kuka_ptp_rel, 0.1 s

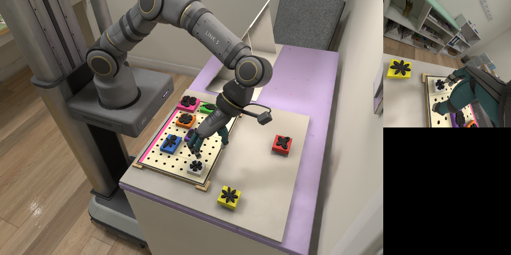R joints -15 44 -41 74 -6 87 116, 472 -170 88, -1 1 -100, -71 -70 0, 53, tips 12 6 104, 17 72 105, 3 72 105. Torso joints 493. Camera 645 -577 608, -34 62 -70, 91 41 -7

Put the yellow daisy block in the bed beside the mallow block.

PTP_REL {A1 1.85, A2 -0.04, A3 1.08, A4 -0.30, A5 -1.60, A6 -5.38, A7 -6.75}
GRIP(53.2)
